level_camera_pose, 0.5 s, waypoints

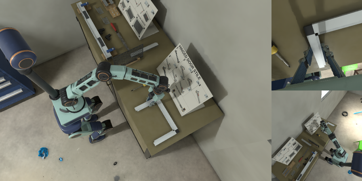R 91 1330 432, -22 97 -11, 47 1 -88, 32. Base. Camera 1355, -1 93 37, 100 1 0
R523832358478597489547501412032 B500500500

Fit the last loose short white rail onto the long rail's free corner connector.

R523832358478597489547500412048
